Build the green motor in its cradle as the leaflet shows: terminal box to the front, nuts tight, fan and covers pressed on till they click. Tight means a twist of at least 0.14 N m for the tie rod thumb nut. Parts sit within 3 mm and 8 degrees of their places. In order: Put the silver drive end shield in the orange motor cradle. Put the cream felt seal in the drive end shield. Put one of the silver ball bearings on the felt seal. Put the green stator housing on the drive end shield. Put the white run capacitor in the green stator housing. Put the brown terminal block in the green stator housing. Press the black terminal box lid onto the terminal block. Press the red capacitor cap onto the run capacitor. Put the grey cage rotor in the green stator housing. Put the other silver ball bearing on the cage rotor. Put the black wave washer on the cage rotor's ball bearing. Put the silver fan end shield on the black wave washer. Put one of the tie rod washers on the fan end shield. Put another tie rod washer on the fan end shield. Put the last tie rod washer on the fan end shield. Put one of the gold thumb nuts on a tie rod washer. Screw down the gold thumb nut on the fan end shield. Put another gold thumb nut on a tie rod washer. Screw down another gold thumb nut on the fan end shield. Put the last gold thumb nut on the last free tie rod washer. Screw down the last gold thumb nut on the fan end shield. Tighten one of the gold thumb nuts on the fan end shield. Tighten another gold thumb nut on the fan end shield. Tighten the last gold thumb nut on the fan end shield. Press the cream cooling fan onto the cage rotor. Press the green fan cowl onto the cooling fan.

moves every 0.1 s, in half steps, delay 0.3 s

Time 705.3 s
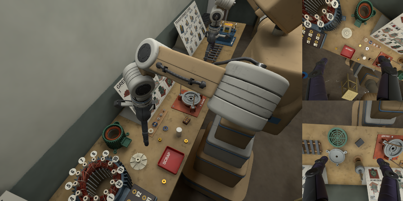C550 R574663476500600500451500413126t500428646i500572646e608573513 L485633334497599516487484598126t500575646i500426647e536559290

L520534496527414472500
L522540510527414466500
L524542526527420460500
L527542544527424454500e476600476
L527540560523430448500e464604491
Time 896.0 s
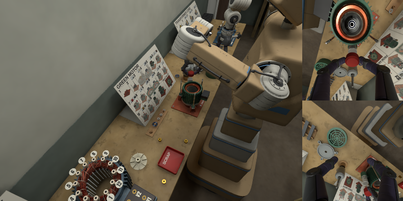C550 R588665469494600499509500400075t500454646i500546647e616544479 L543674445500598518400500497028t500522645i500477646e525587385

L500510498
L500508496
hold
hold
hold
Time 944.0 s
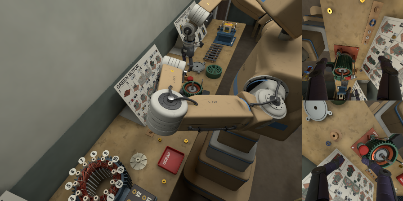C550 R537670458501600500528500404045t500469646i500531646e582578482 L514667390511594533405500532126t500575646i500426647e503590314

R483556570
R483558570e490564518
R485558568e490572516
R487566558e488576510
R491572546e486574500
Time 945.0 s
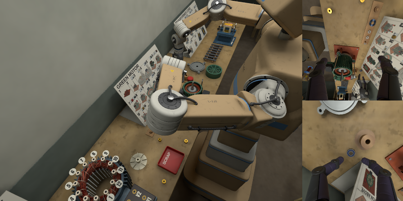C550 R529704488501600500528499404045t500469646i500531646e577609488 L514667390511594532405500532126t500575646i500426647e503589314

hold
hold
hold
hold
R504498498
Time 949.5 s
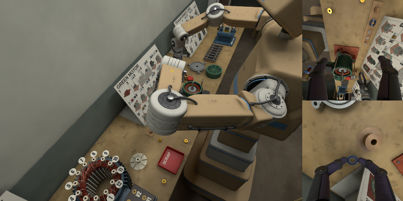C550 R528706489500600500528500404027t500478645i500521646e578611488 L514667390511594532405500532126t500575646i500426647e503589314

R510464488
R512444482
R514432478
R516426468
R519430460
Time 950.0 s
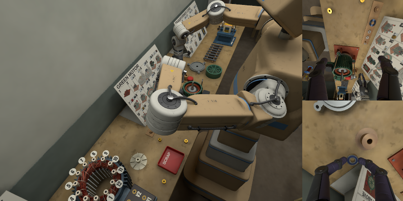C550 R529702487500600500528500404027t500478645i500521646e578608489 L514667390511594532405500532126t500575646i500426647e503589314

R519440450e502458492
R517446442e498454482
R517452440e496460478
R517452438e496460476
R519450436e496458472
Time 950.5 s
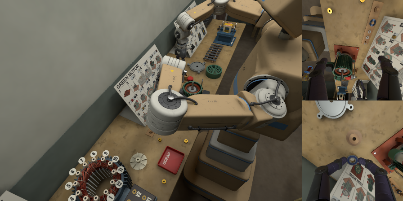C550 R533684476500600501528501404027t500478645i500521646e581594491 L514667390511594532405500532126t500575646i500426647e503590314

R519450438e496460470
R519450438e498458468
R521450438e500458466
R521452436
R519460434
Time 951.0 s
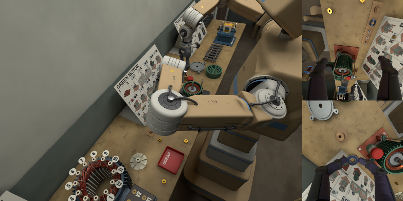C550 R537672459500600501527501404027t500478645i500521646e581583485 L514667390511594532405500532126t500575646i500426647e503589314

R517472428
R517486422e485486452
R517494420e487484446
R519496422e487490446
R519498432e487500456
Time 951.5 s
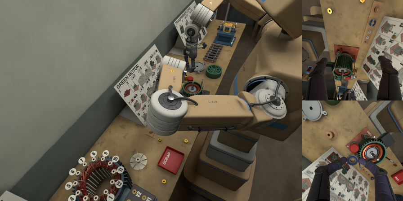C550 R541664441500600501527501404027t500478645i500521646e579576475 L514667390511594532405500532126t500575646i500426647e503589314

R515502446
R510510468
R506516486
hold
R502502502
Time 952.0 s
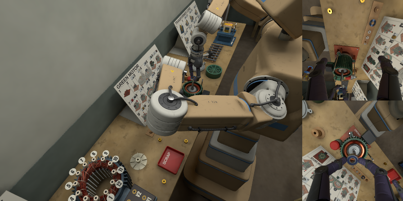C550 R544664426500600501528501404027t500478645i500521646e577575465 L514667390511594532405500532126t500575646i500426647e503589315

hold
hold
R504498500
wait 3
R504498502
hold
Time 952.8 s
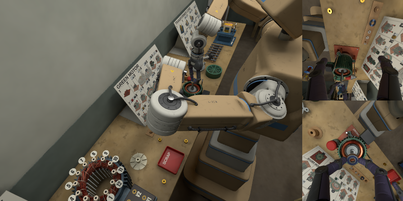C550 R544666425500600500528500404027t500478645i500521646e576577464 L514667390511594532405500532126t500575646i500426647e503590315

R502498502
R502498502
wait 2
R504500502
R502502504
R502504504
R502506502
R504508500
R504512500
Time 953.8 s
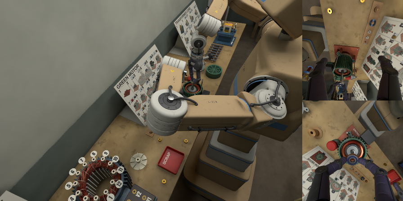C550 R543667425500600500528500404027t500478645i500521646e576577465 L514667390511594532405500532126t500575646i500426647e503590315

R504514500
R504514500
R504514500
R502512502
hold
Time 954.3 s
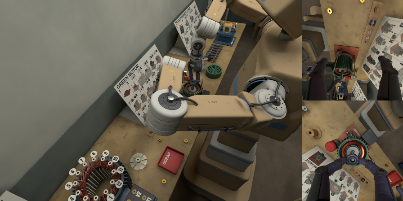C550 R543670425500600500528500404027t500478645i500521646e575580465 L514667390511594532405500532126t500575646i500426647e503590315

hold
R504498500
hold
hold
hold
R504500500
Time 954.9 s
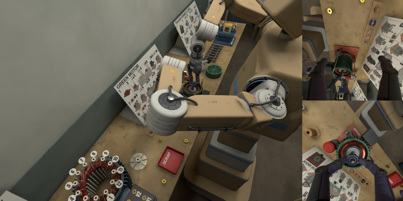C550 R543673425500600500528500404027t500478645i500521646e574581465 L514667390511594532405500532126t500575646i500426647e503590315

R504504500
R504506500
R504506502
R504504502
R504504500
R502504500
hold
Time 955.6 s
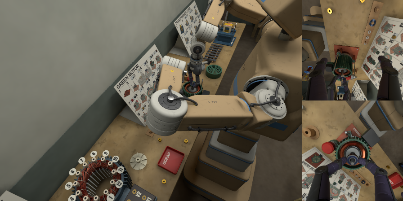C550 R543675425500600500528500404027t500478645i500521646e573582465 L514667390511594532405500532126t500575646i500426647e503590315

hold
hold
R504502500
R506506502
R504508502
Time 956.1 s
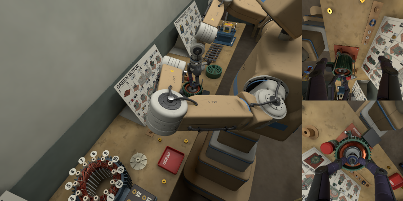C550 R543676425500600500528500404027t500478645i500521646e573583465 L514667390511594532405500532126t500575646i500426647e503590315

R504510500
R504512500
R504512500
R502510500
R502506500
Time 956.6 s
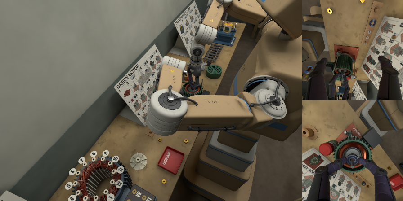C550 R544678425500600500528500404027t500478645i500521646e572585465 L514667390511594532405500532126t500575646i500426647e503590315

R504504502
R504504502
hold
hold
hold
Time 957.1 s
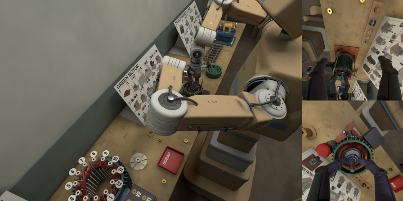C550 R543680425500600500528500404027t500478645i500521646e572586465 L514667390511594533405500532126t500575646i500426647e503590315

Rt500503499i500496499
Rt500501500i500499500
Rt500498500i500502500
Rt500496500i500504500
R504498500t500493500i500507500
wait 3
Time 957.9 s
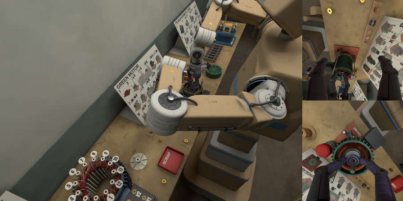C550 R543681425500600500528500404033t500475645i500524646e572586465 L514667390511594532405500532126t500575646i500426647e503590315

hold
Rt500499501
R504494500
R504488500
R504478500
R502466500
R502454502
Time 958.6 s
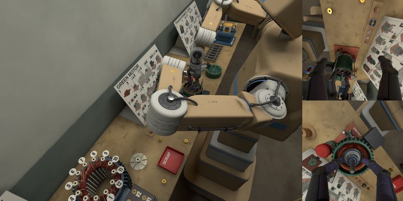C550 R544680425500600500528500404043t500470646i500529646e572586465 L514667390511594532405500532126t500575646i500426647e503590315

R502444502
R504446500e514464496
R504460500
R504476500
R504488500
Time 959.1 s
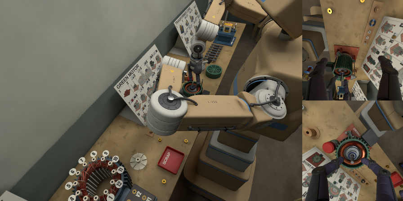C550 R543670425500600500528500404044t500469646i500529646e575578465 L514667390511594532405500532126t500575646i500426647e503589315

hold
hold
R506500524500506500500t500494500i500506500 L498504500498500502500t500495500i500506500
R511502550500512500500t500482500i500518500 L490514498494500502500t500487500i500512500
R517500578500520500500t500472500i500529500 L482524498490500502500t500488500
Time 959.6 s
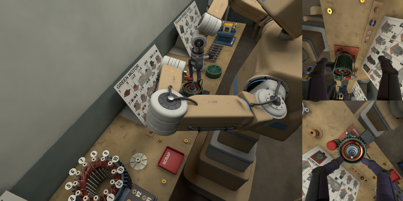C550 R544666425500600500528500404044t500469646i500529646e576576465 L514667390511594532405500532126t500575646i500426647e503589315

R523498594500526500500t500466499i500536500 L474530498490500504500t500490500i500510499
R527500602500528500500t500476500i500529500 L472534498490500506500t500494500i500510499
R529504602500528500500t500487500e541504577 L472536496488500504500t500495500i500511500
R529516598500528500500t500494499e541510571 L470534496488500504500t500495500i500512500
R529526594500526500500 L470534494488500506500t500494500i500512500
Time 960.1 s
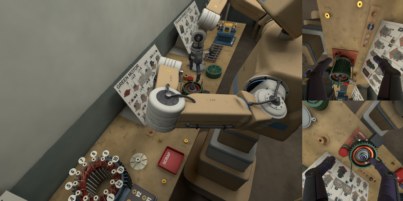C550 R547666441500600500512500401112t500435647i500564648e582577482 L509673389509596526405500533102t500560646i500441647e502592319

R531534596502526500500 L470534494488500506500t500493500i500512500
R531538594502524498500 L472534494488500506500t500492500i500512500
R531540592500524500500 L470534494488500506500t500492500i500512500
R531540590500526500500t500500501 L470534494488500504500t500492500i500511500
R529540590502526500500e543528543 L472534496488500504500t500492500i500505500
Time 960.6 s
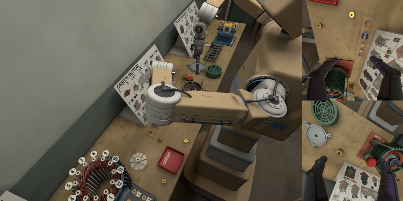C550 R554673467500600500488500401126t500425646i500575647e594582500 L500683387506599516406500533075t500550646i500458647e501595327

R527542592502526500500e541528537 L472536494488500506500t500491500i500504500
R527542594502524500500e543530535 L472538496488500506500t500488500
R529544590500524500500e540532531 L476538498490500506500t500498499i500506499
R529550584500524500500 L482542498492500504500t500496500i500501500
R525554570502520502500 L488542498t500496499i500505499
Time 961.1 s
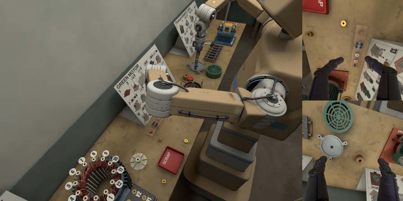C550 R561684491500600500466500406126t500425646i500574647e606590512 L492693386502600505406500533050t500537646i500470647e501599336

R517562548 L492542496t500491499i500509498
R510566526502504500500e498554508 L494536496t500498500i500498500
R506554510e492548502 L496526496
R506540504 L498518498
R504520500 L500508498
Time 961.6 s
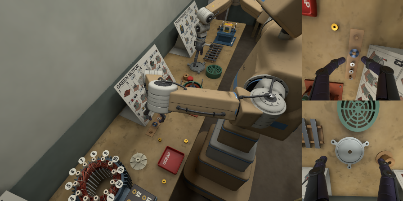C550 R567699509500600499452500412126t500425646i500574647e612601517 L488704386500600500406500533033t500527645i500477645e501606342

hold
R502498498
hold
hold
hold
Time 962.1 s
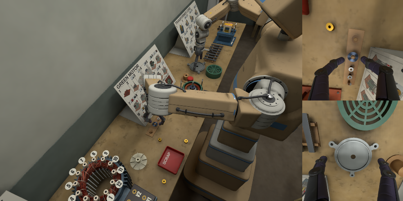C550 R568707510501600500451500413126t500425646i500574647e611605517 L487708386500600500406500533041t500529646i500471646e501609342

hold
R500496494 L500498494
hold
R500496496
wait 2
L502502498t500499500i500501500
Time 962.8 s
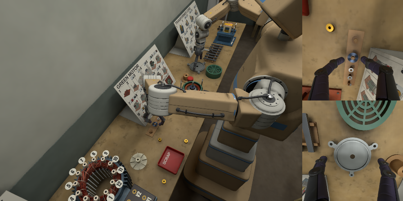C550 R567707510500600500451500413126t500425646i500574647e611605517 L487708386500600500406500533041t500529646i500471646e501609342

L502510498t500495499i500507499
L500514498t500498500i500502500
L500512498t500494499i500508498
L502506498t500502501i500498501
L502502498
hold
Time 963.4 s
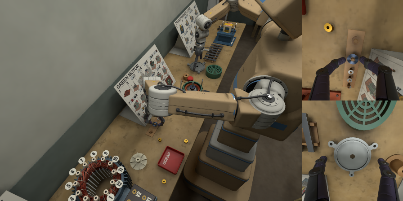C550 R567707510501600500451500413126t500425646i500574647e611605517 L487711386500600500406500533033t500525645i500475646e501610342

L502498498t500501500
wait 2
Lt500495500i500505500
hold
Lt500495500i500505500
Lt500495500i500505500
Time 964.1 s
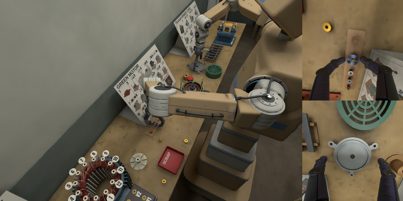C550 R567707510501600500451500413126t500425646i500574647e611605517 L487712386500600500406500533036t500526646i500474647e501611342

Lt500495500i500505500
Lt500497499i500505498
Lt500496498i500508497
hold
Lt500494498i500508498
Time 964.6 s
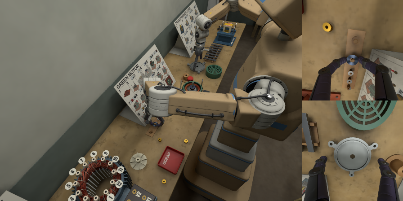C550 R567707510501600500451500413126t500425646i500574647e611605517 L487712386500600500406500533027t500521647i500478647e501611342

Lt500495499
hold
Li500504499
hold
L502496498t500497499e502494508
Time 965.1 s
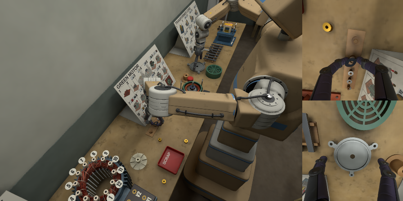C550 R567707510501600500451500413126t500425646i500574647e611605517 L487712386500600500406500533017t500517645i500484645e501611342

L502492498
L502486500
L502484498
L502480498
L502478496t500499500i500502500
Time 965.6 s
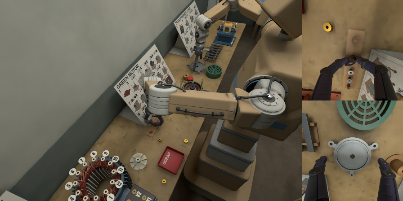C550 R567707510501600500451500413126t500425646i500574647e611605517 L487711386500600500406500533014t500516645i500485645e501610343

L502482496t500499502i500500502
L502488498i500500502
Lt500498501i500501501
Lt500495500i500504500
Lt500495500i500504500
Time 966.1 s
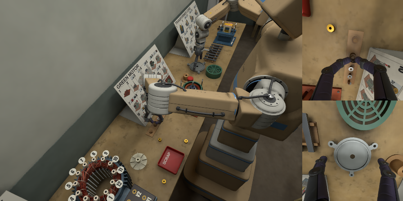C550 R567707510501600500451500413126t500425646i500574647e611605517 L487707385500600500406499533010t500514646i500488646e501607342

Lt500495500i500504500
Lt500495500i500504500
L504496500i500504500
L506494504494504502500t500498499i500502499
L510488510488508506500t500495498i500507497
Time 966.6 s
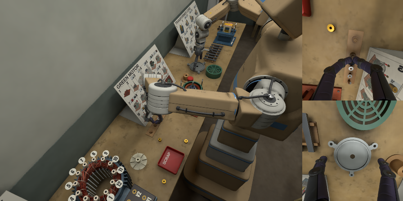C550 R567707510501600500451500413126t500425646i500574647e611605517 L487707386500600500406500533000t500507646i500492646e501607342

L516482516484512508500i500507497
L520478520482514510500t500495498
L520478520480514510500
L518480518480514510500
L518480518480514510500
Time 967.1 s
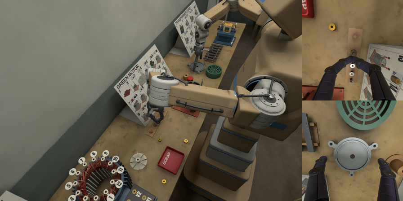C550 R567707510501600500451500413126t500425646i500574647e611605517 L489704389494599490409499540000t500506646i500493646e504604351

L518482516480514508500
L518484514482512508500
L516486512486510506500
L512488506490508506500
R500496496 L506492502e520496528
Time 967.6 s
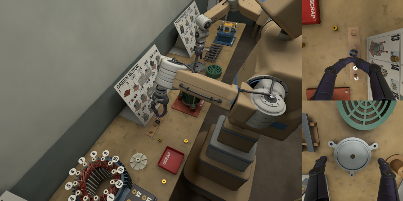C550 R567707510500600500451500413126t500425646i500574647e611605517 L494699393484595475414499551000t500506646i500493646e512603367

Re496502498 L502496498496502502500
hold
L502500496500500500500
hold
Lt500499500i500503499
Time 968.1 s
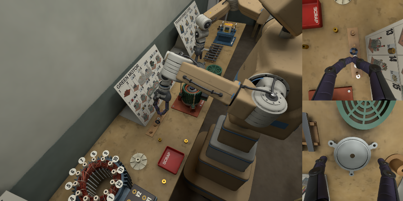C550 R568708510501600500451500413126t500425646i500574647e611606517 L495698395480593470416500555000t500506646i500493646e515603372

Lt500514505i500486505
Lt500543507i500464507
Lt500553503i500441501
Lt500545497i500454498
Lt500527494i500466493
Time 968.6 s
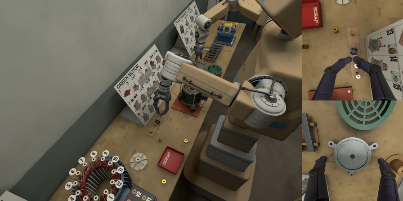C550 R567707510500600500451500413126t500425646i500574647e611605517 L495698395480593471416500555011t500514650i500486649e515602372

Lt500516495
Lt500510497
Lt500506498
hold
Lt500488500i500511500
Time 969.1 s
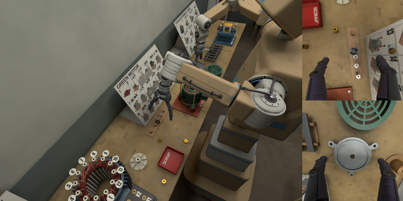C550 R567707510500600500451500413126t500425646i500574647e611605517 L495698395480593470416500555126t500574647i500427647e515602372

Lt500487500
Lt500489499i500511499
Lt500493499i500510499
Lt500493500i500511500
Lt500494500i500512500
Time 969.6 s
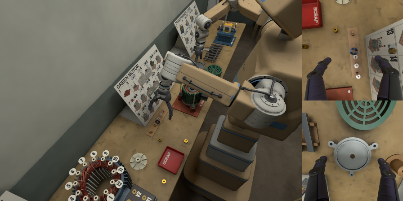C550 R567707510500600500451500413126t500425646i500574647e611605517 L495698395480593470416500555108t500563646i500438647e515602372

Lt500494500i500512499
Lt500493500i500512495
Lt500492500i500512489
Lt500492500i500513486
Lt500492496i500511489
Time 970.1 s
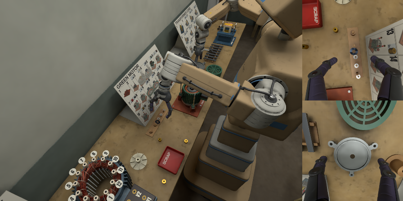C550 R567707510500600500451500413126t500425646i500574647e611605517 L495698395480593470416500555083t500554646i500454646e515602372

Lt500492493i500503494
Lt500492490i500502498
Lt500488488i500502500
Lt500490492i500501500
Lt500497501i500504499
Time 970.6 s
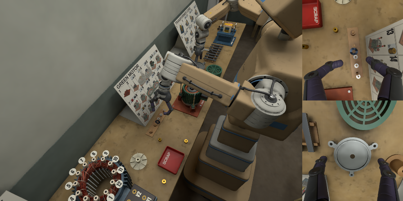C550 R567707510500600500451500413126t500425646i500574647e611605517 L495698395480593470416500555053t500540641i500470631e515602372

Lt500506504i500501500
Lt500501498
Lt500497495
Lt500495495i500499500
Lt500501500i500501500
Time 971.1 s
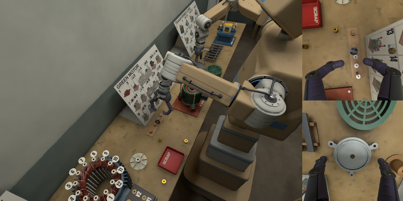C550 R567707510500600500451500413126t500425646i500574647e611605517 L495698395480593470416500555045t500534635i500473631e515602372

Lt500498499i500504499
L502500496i500499500
L500506494t500498499
L498512492i500498500
L494518490i500499500
L492524490
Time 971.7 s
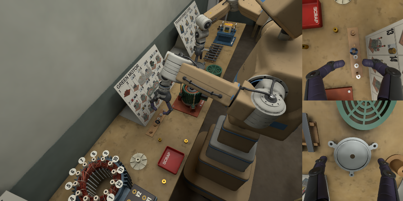C550 R567707510500600500451500413126t500425646i500574647e611605517 L495698395480594470416500555039t500529630i500474630e515603372

L492532488
L494534486
L494534486
L494530488
L494524490
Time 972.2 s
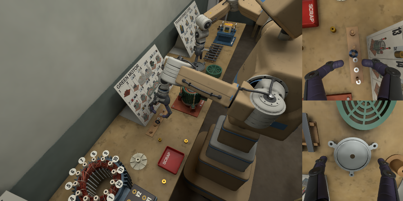C550 R567707510500600500451500413126t500425646i500574647e611605517 L493704393481593470416500555040t500529630i500472630e514607372

L498514492
hold
hold
hold
L498504496t500498500i500502500
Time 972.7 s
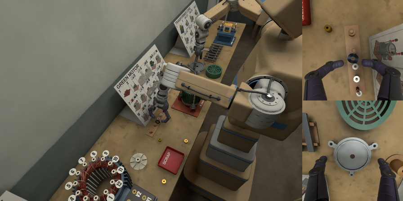C550 R567707510500600500451500413126t500425646i500574647e611605517 L491712391480593470416500555040t500529630i500472630e514612371

L498510494t500497499i500504499
L498514492t500499500i500501500
L498512492t500497500i500504499
L498508492t500500501i500501500
L500506492t500498499i500504499
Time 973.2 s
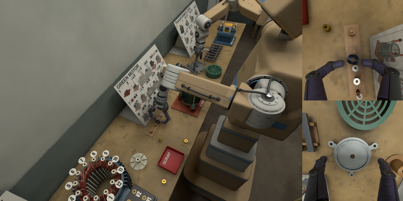C550 R567707510500600500451500413126t500425646i500574647e611605517 L491714390480593470416500555036t500527629i500474630e514614371

Lt500500501i500499501
Lt500500501
L502498498t500500501
hold
Lt500500499
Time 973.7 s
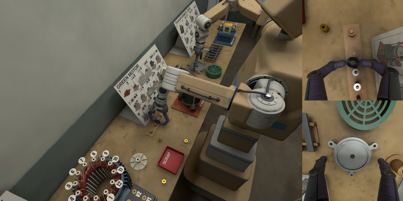C550 R567707510500600500451500413126t500425646i500574647e611605517 L490716390480593470416500555033t500525630i500475631e514615371

hold
hold
L502496498
hold
L502496498
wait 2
Lt500495501i500505500
hold
Lt500496500i500505500
Lt500502500i500501500
Lt500500499i500504498
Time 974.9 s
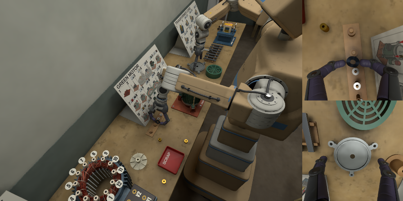C550 R567707510500600500451500413126t500425646i500574647e611605517 L490716390480593470416500555029t500523630i500477631e514615371

Lt500499498i500505497
hold
Lt500497499i500504499
hold
hold
